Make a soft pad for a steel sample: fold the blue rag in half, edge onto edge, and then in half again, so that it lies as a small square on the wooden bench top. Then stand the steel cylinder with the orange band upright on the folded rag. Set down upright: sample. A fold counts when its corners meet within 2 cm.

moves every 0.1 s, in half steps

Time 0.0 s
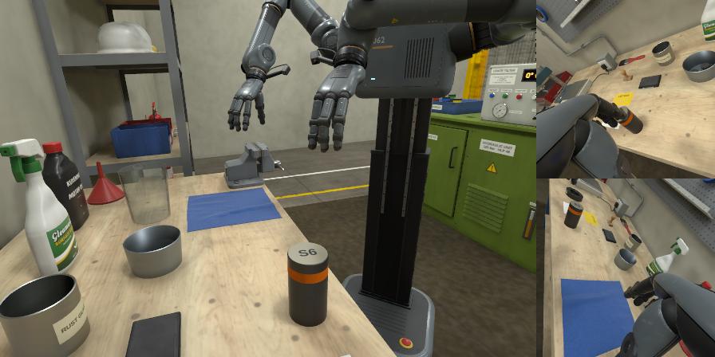C519 R487532480501600500450500413096t517487622i529606624m506607625r482607621e523424562 L528527392499600499550501586096t517513622i529394623m506393625r482393621e630471400

hold
hold
R497496493498498502500
R491492484495496505500
R484488475495496507500
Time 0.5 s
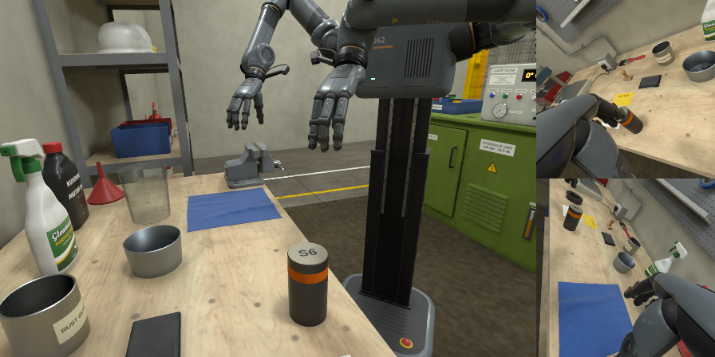C519 R486530478498600498451497413096t517487622i529606624m506607625r482607621e522424562 L528526392499600499551501586096t517513622i529394623m506393625r482393621e630471400

R478482467492494511500
R471476458489492514500
R465468449487492518500
R459464446486492520500e477522504
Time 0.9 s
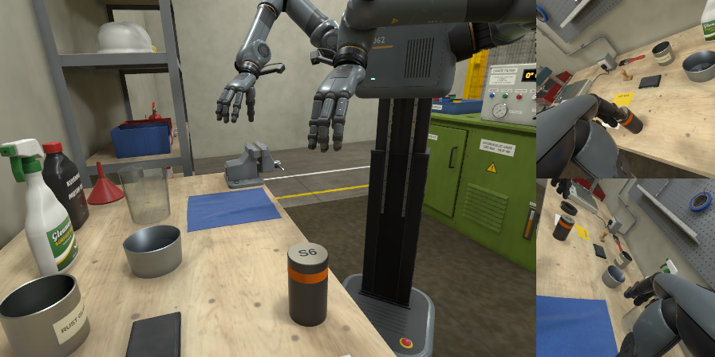C519 R479525468487599489457484411096t517487622i529606623m506607625r482607621e519426561 L528527392499600499551501586096t517513622i529394623m506393625r482393621e630471400

R451458444485492524500e472530507
R443456447487496526500e469532504
R439452446487498528500e467532500
R434452449491502529500e466536498
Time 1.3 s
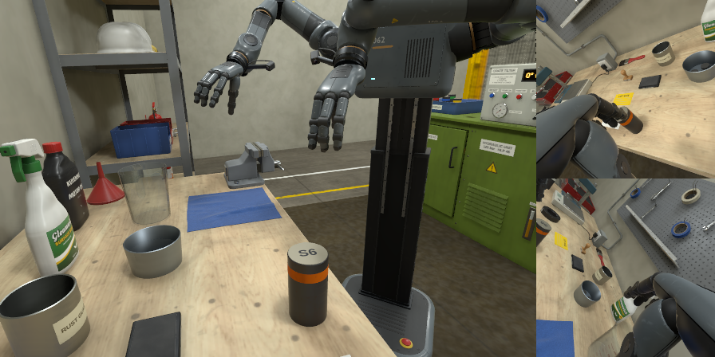C519 R466514456469593479465469412096t517487622i529606623m506607625r482607621e512432561 L528527392499600499551501586096t517513622i529394623m506393625r482393621e630471400

R429452456495504529500e466540498
R427456466499508528500e466542498
R427460474503510525500e464544495
R430470485509512520500e465546493
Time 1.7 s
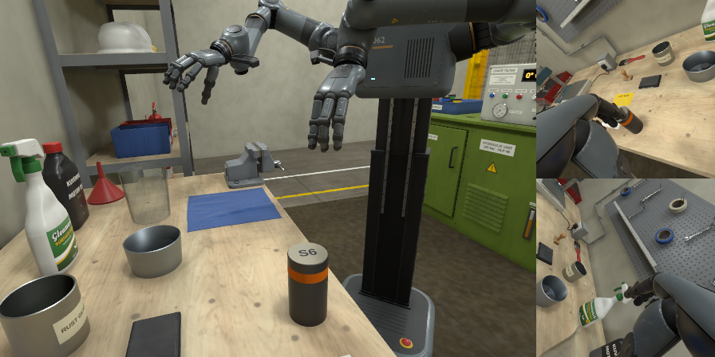C519 R449505449452586482466463414096t517487622i529606623m506607625r482607621e505441560 L528526392499600499551501586096t517513622i529394623m506393625r482393621e630471400

R436482492514512515500e467548490
R443494500519510508500
R454506506524506502500
R466518508527502495500
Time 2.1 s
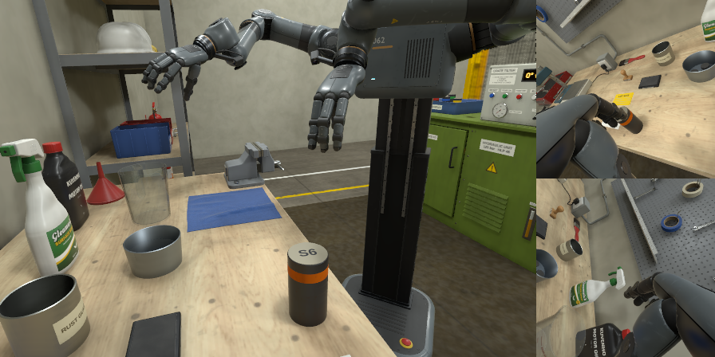C519 R437505450448585498462475411096t517487622i529606623m506607625r482607621e499451558 L528527392499600499551501586096t517513622i529394623m506393625r482393621e630471400

R478528510530496489500
R490536510530490483500
R503540507527484476500e481548484
R514542503522480471500e481554482
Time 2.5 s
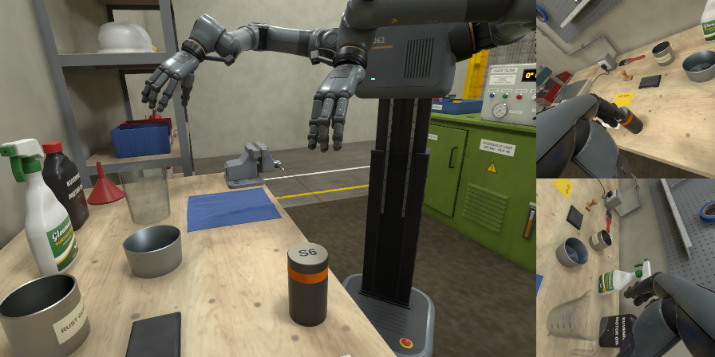C519 R436513452460591512469499405096t517487622i529606623m506607625r482607621e493462554 L528526392499600499551501586096t517513622i529394623m506393625r482393621e630471400

R520542502518474469500e485550483
R527538497512470470500e487544481
R534534492506468469500e489542482
R539528489502468470500e493538484
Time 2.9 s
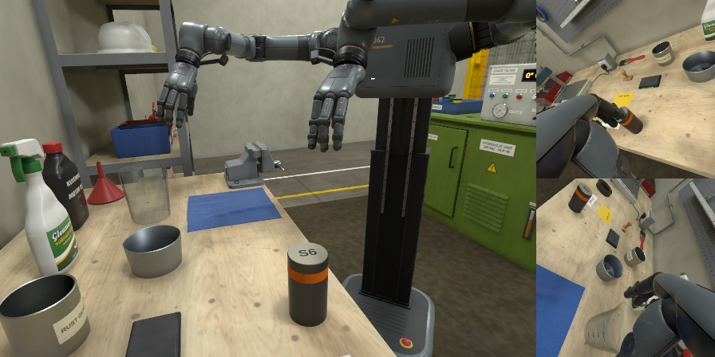C519 R443521451479597513492511401096t517487622i529606623m506607625r482607621e491472551 L528526392499600499551501586096t517513622i529394623m506393625r482393621e630471400

R539522487497468473500e493534484
R537514487492470476500e495532485
R535508488491472480500
R530508489491476482500
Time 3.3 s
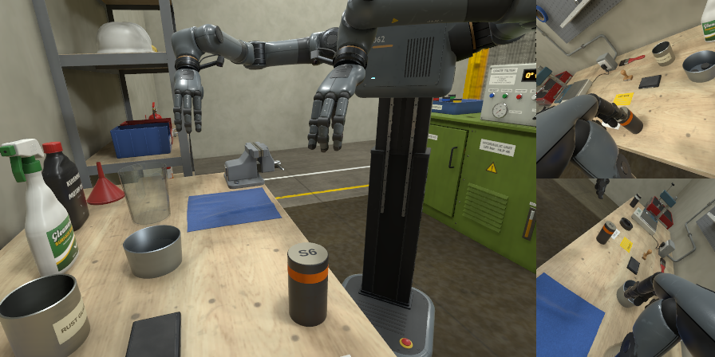C519 R451524448494600505516506401096t517487622i529606623m506607625r482607621e490478548 L528527392499600499551501586096t517513622i529394623m506393625r482393621e630471400

R524504490492482486500
R518500491494486491500
R511500496495492493500
R504500499
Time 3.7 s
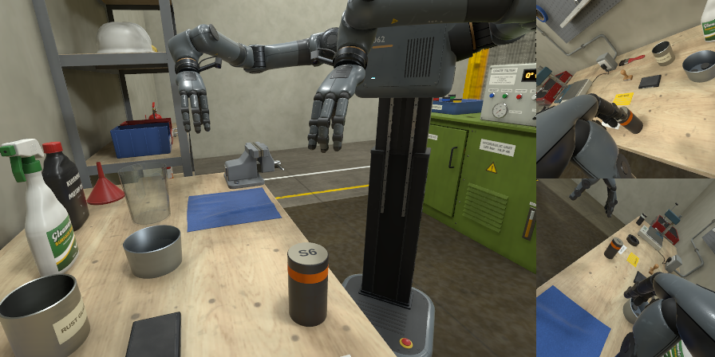C519 R455525447500600500525500403096t517487622i529606623m506607625r482607621e489482547 L528527392499600500551501586096t517513622i529394623m506393625r482393621e630471400

hold
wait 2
L500500502
L499500508504500503500
L496500520509498504500
